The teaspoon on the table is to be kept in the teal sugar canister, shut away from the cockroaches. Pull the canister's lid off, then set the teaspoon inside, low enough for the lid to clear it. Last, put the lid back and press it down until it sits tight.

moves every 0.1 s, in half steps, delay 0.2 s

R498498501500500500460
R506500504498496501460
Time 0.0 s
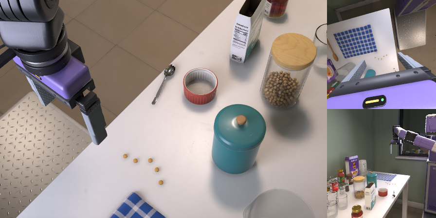C556 R455639339500600500422500563110e453595421

R518506507497490499460
R533512512496482500465
R548516516494474501500
R561520519492470501500
R565524519491466500500
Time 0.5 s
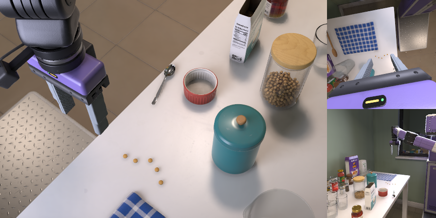C556 R464643342500600496413502549048e456597425

R566524521491466500500
R566522521491466500500
R566522521491466500500
R566524521491466500500
R569524522491466500500
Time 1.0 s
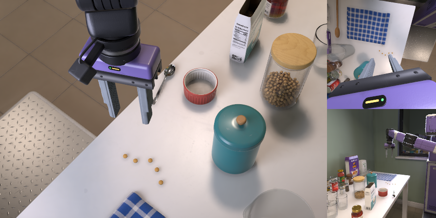C556 R481649347502599489402504521048e462601435

R569524522491464500500
R569524522491464500500
R568522520491466500500
R568522520491466500500
R569526522491466500500
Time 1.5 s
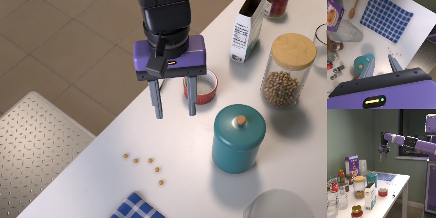C556 R501657353506598482401504487048e465606442

R572528525491466500500
R576530523490466498500
R573534522491468500500
R571534523493472499500
R559528520495478498500
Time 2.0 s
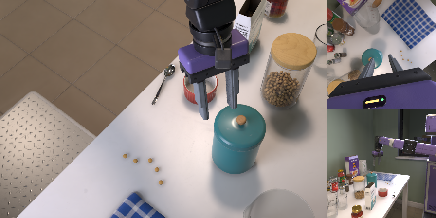C556 R523667360513596477411501454048e467612446

R541520515496484500500
R524510509497490499500
hold
hold
hold
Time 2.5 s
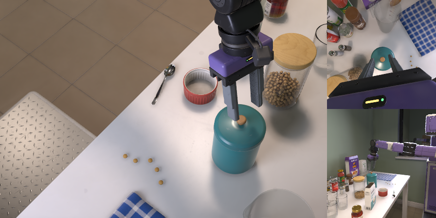C556 R532671362516596476417500445048e467616445

hold
hold
R496494500
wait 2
R498496501
hold
R498498501
R498510501
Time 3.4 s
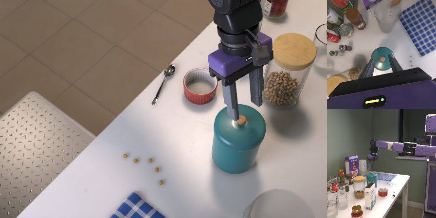C556 R531671362516596476417500445048e467616445

R496526502
R497536503
R499538503
R498534501
R498528501
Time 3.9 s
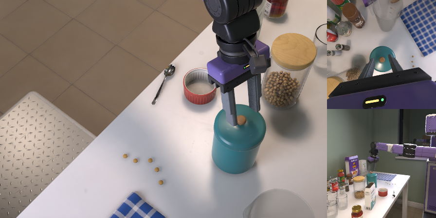C556 R531680363516596476417500445048e468620446

R498514501
R498504501
hold
R498496501500500500460
R498496501500500500460
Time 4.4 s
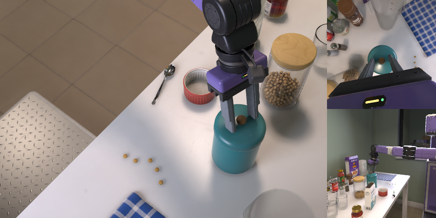C556 R532683363516596476417500445048e468622447

R498496501500500500460
R498496501500500500460
R498496501499500498479
hold
R498496501500500500500
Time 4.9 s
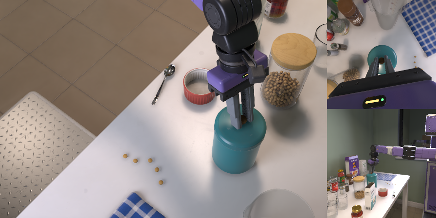C556 R532683363516596476417500445019e468622447

hold
hold
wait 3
R498488501
R498478501
R498470501
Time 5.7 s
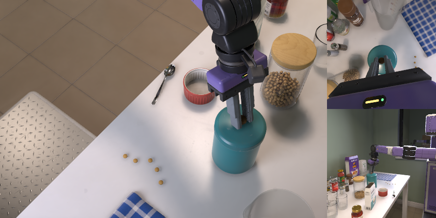C556 R532682363516596476417500445019e468622447

R498464501
R498466501
R496474502
R498484501
R498490501
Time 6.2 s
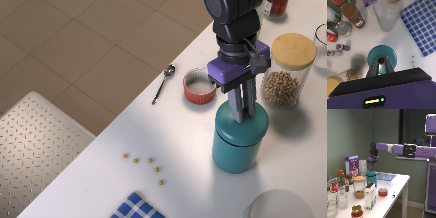C556 R532676363516596476417500445019e468618446

hold
R498496501
hold
hold
R484496507500506500500
R464496513500514500500
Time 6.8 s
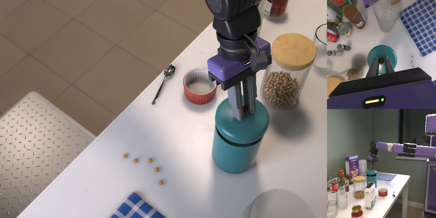C556 R531675363516596476417500445019e468618446

R448496521500522500500
R433496527500528500500
R422496532499534503500
R419498534499536503500e504510568
R419502534501536502500e500516565
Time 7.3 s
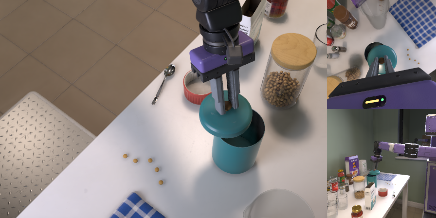C556 R519675368512596473408501461019e470617463

R420512531501536502500
R431538526501534502500
R446564522501532502500
R468584512501526502500
R487594506501518502500
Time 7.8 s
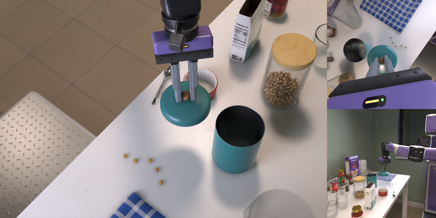C556 R498683376502596471400501496019e470624477

R494594501500514500500
R496586500500512500500
R498566501499510498500
R498548501499506498500
R498534501
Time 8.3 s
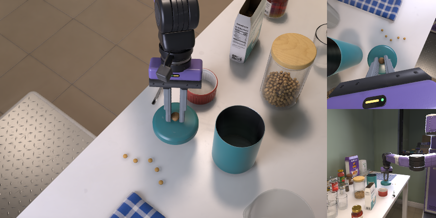C556 R496706377497596471400499509019e469638477

R498524501500502500521
R498512501
hold
hold
hold
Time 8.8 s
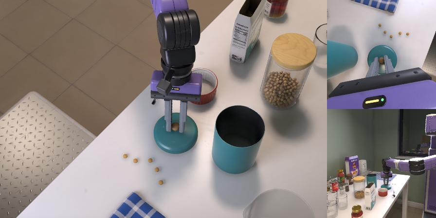C556 R496714377497596471401500512032e469642476

hold
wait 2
R500476500
R499456503502500499500
R492450517512502497500
R488456532524506494485
